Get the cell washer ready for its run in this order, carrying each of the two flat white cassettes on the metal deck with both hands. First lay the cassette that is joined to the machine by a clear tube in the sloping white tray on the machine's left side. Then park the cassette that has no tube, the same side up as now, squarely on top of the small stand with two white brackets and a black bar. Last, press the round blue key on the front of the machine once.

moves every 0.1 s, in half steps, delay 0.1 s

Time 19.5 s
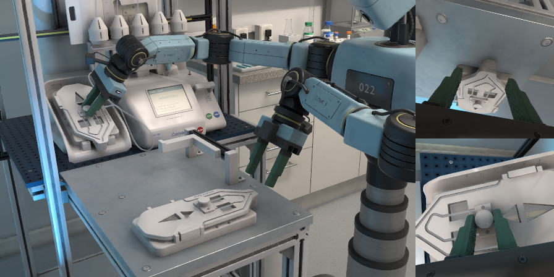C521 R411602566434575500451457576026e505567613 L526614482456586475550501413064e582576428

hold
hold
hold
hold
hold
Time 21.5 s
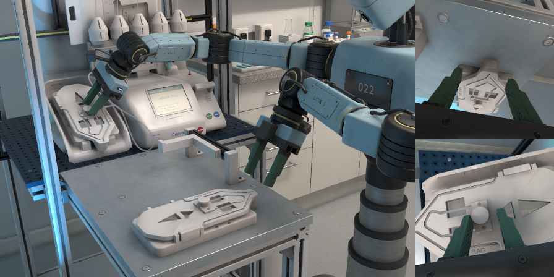C521 R414600567435576501451457576037e506566615 L525614482456586475550501413064e582576429

R569486427502468487500
R568502412502462485500
R569510403502458485500
R568508402504458486504e490490471
R569508403502458485500
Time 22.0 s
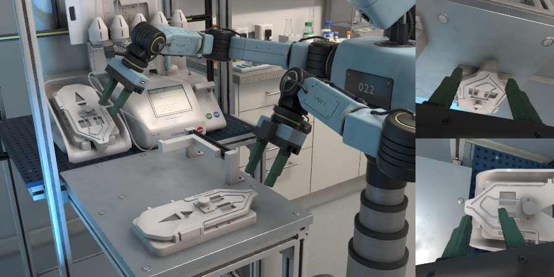C521 R431596548446583485427463558040e506565614 L525614482456586475550501413064e582576428

R572508403502458485500
R573510405502458485500
R573510405502458485504
R573508402502456485500
R573508402502456485500
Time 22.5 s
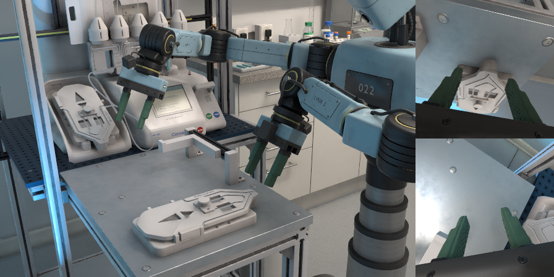C521 R450599522467589470407473524048e502564603 L525614482456586475550501413064e582576428

R575508403504456483500
R576508402504456483505e494496422
R577508401502456485500
R577508404502456485500
R576514405502458485500
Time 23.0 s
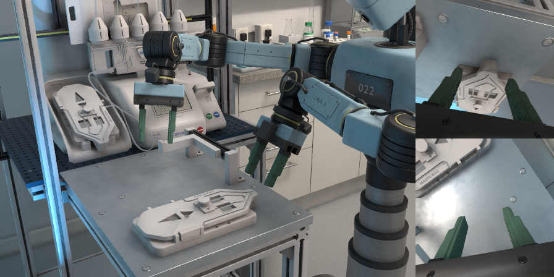C521 R470601495494593464402487484053e500563583 L525614482456586475550501413064e582576428

R573520408501462486500
R565528417501468489500
R556534428500476492500
R543532443500484494500
R530528459502488496500
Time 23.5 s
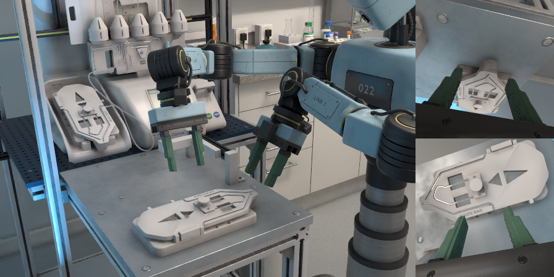C521 R488607472516593468412499453053e503567559 L525614482456586475550501413064e582576428

R515514478500494497500
hold
R500500500
hold
R498500504500502500500
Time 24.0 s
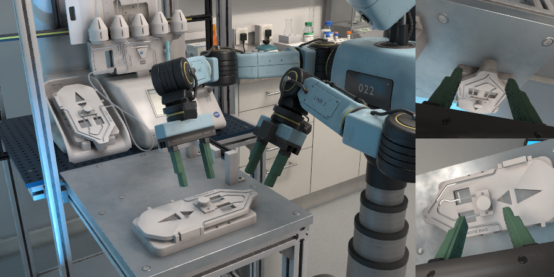C521 R493611466520593469414501448053e505569553 L525614482456586475550501413064e582576428

R483494520501510504500
R465488542501520507500
R445482568501534510500
R430478587504544513500
R424472598503548516500
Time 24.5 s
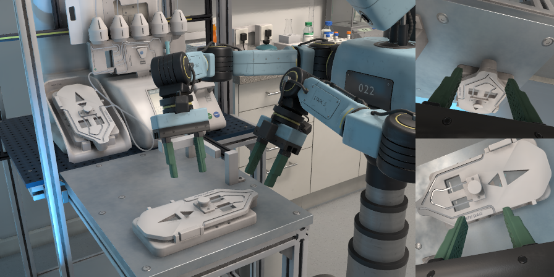C521 R486609475511594467408498461053e502567563 L525614482456586476550501413064e582576428

R421472603503550516500
R419472605502552514500
R418472606505552514500e503472578
R421472606505550514500e505478568
R421470606503550516500e507482561
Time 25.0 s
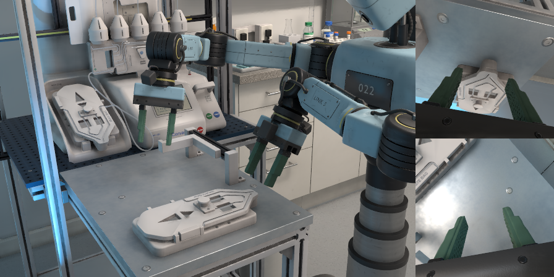C521 R465601502483594472401485507053e500561587 L525614482456586476550501413064e582576428

R421470606503552516500
R422470608503552516500
R422470608503552516500
R421472609505552514500
R422474608505550514500
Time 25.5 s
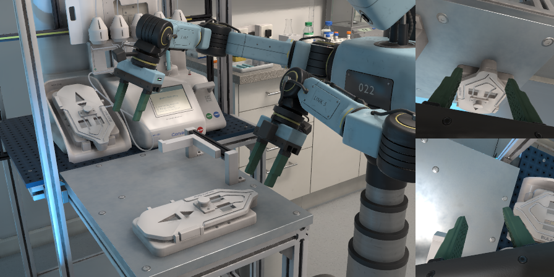C521 R444593531460591488418471550053e503558601 L525614482456586476550501413064e582576428

R425482605504546513500
R428492600502538511500
R433504587501528510500
R445512568502520509500
R461514546503514506500
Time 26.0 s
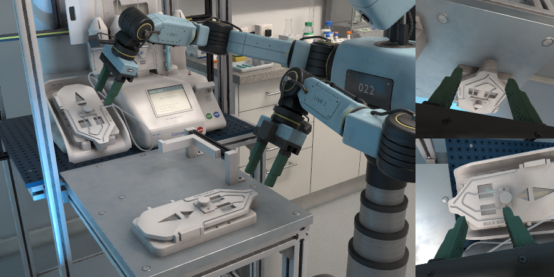C521 R425589559449586508447462575053e504558606 L525614482456586475550501413064e582576428

R480508523
hold
R500500500
hold
R497504500
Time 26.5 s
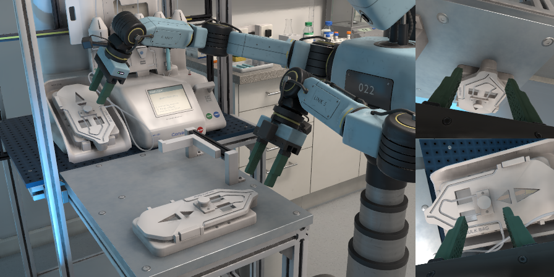C521 R419591565448584512452459578053e504559606 L525614482456586475550501413064e582576428

R486516499
R473530500501498499497
R469540501
R471540504500500500496
R477534504
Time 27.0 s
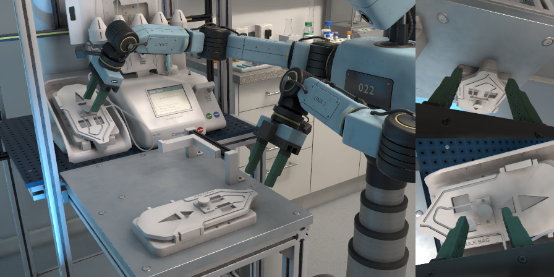C521 R414598565449585512451459577048e502561603 L525614482456586475550501413064e582576428

R481526503
R490514501
R497506500
hold
R500500500500500500460
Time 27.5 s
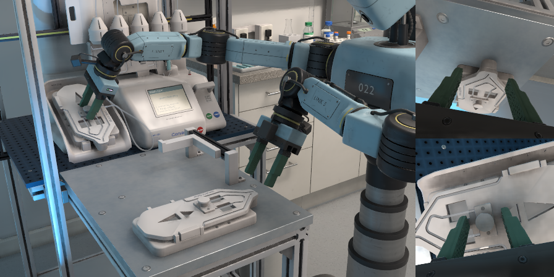C521 R411603566448585512452459577048e502564600 L525614482456586475550501413064e582576428

R500500500500500500460
R500500500500500500462
hold
hold
hold
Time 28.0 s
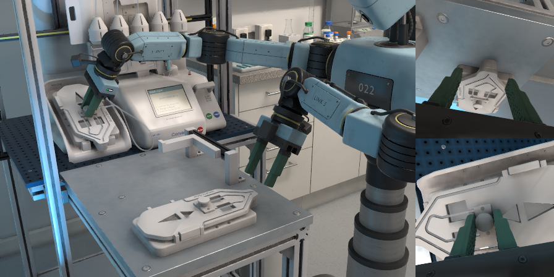C521 R411603566448585512452459577026e502564600 L525614482456586475550501413064e582576428

hold
R494498500
R490498501
R487496501500502500500
R489498502
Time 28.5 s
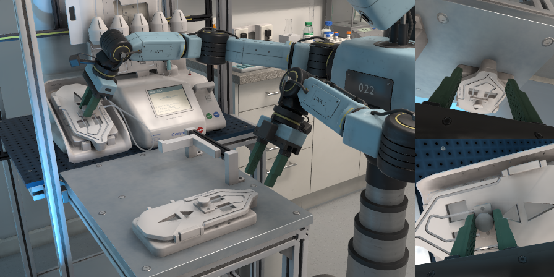C521 R410603566448585512452459577026e501564599 L525614482456586475550501413064e582576428

R493498501
R497500503500500500515
R499500501500500500511
hold
hold
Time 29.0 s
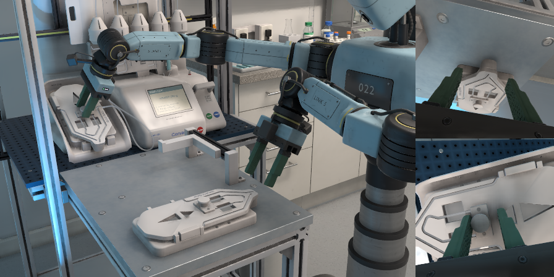C521 R408602566449585513452459578037e501563597 L525614482456586475550501413064e582576428

hold
hold
hold
hold
R513482496500500500505
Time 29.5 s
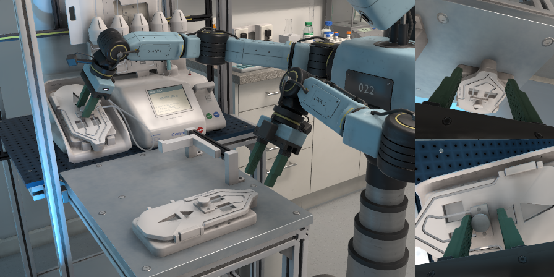C521 R408602566449585513452459578037e501563597 L525614482456586475550501413064e582576428

R529462487500498500506
R548456467499490499500e508474527
R562466444499478496500
R568486426499468490500
R568502414499460487503
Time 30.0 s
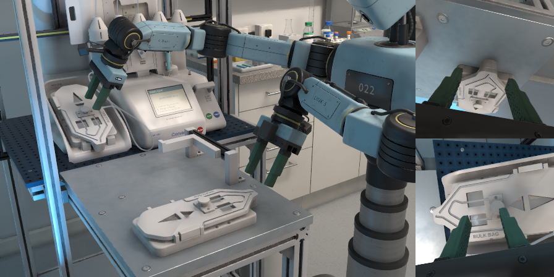C521 R419594557449586507443461572043e503559602 L525614482456586476550501413064e582576428

R570510407498456486500
R574510406496456487500
R574510406496456487500
R574510406498456486503
R574510406498456486500
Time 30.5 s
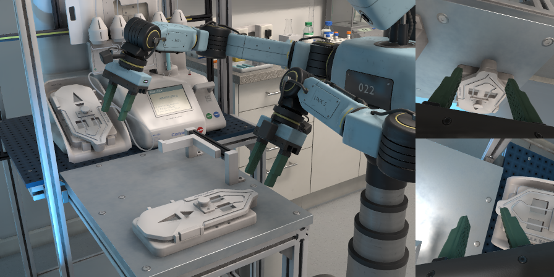C521 R438596533461591487416470545049e502560601 L525614482456586475550501413064e582576428

R576508405498454486500
R576508405495454486500e495498459
R576510405495454486500
R579510405498454486500
R581510405498454486504
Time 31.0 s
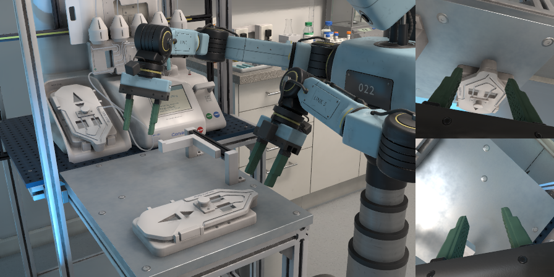C521 R456598510480594473402482510049e501560590 L525614482456586475550501413064e582576428

R581508405496454487500
R580510407495454486500
R580514407496456487500
R577522409498458489500
R567530419499466490500
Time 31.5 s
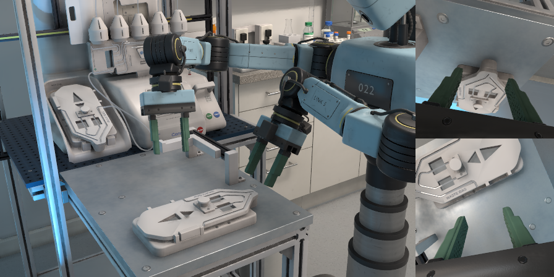C521 R480602482507594467406495465053e501563571 L525614482456586475550501413064e582576428

R558534429498474491500
R545532446497482494500
R532526461497490497500
R517516480499496499500
R505506493
